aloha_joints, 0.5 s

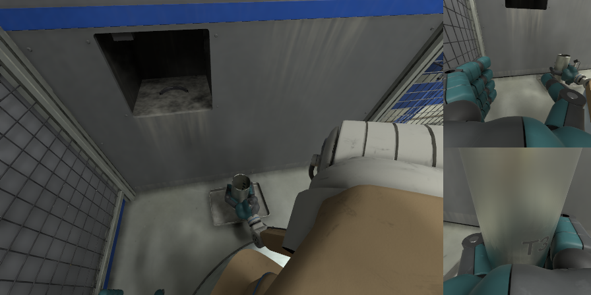R joints 8 9 47 42 62 77, 412 -467 115, 85 -53 -2, -53 -85 1, 23, tips 0 -28 178, 43 21 182, 14 21 182, -14 21 182, -43 21 182. L joints -3 8 93 -64 61 148, 418 79 273, 57 -82 2, -82 -57 1, 108, tips 0 69 180, 43 -65 183, 14 -65 183, -14 -65 183, -43 -65 183. Torso joints 24. Camera 221 -66 910, 38 -55 -75, -82 -57 0
[-0.054, 0.133, 1.617, -1.114, 1.057, 2.585, 0.69, 0.000, 0.069, 0.180, 0.043, -0.065, 0.183, 0.014, -0.065, 0.183, -0.014, -0.065, 0.183, -0.043, -0.065, 0.183, 0.140, 0.162, 0.824, 0.736, 1.090, 1.348, 0.15, 0.000, -0.028, 0.178, 0.043, 0.021, 0.182, 0.014, 0.021, 0.182, -0.014, 0.021, 0.182, -0.043, 0.021, 0.182, 0.024]

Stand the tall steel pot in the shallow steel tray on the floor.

[-0.054, 0.133, 1.615, -1.113, 1.057, 2.584, 0.70, 0.000, 0.069, 0.180, 0.043, -0.065, 0.183, 0.014, -0.065, 0.183, -0.014, -0.065, 0.183, -0.043, -0.065, 0.183, 0.141, 0.162, 0.821, 0.736, 1.090, 1.350, 0.17, 0.000, -0.029, 0.177, 0.043, 0.022, 0.182, 0.014, 0.022, 0.182, -0.014, 0.022, 0.182, -0.043, 0.022, 0.182, 0.025]
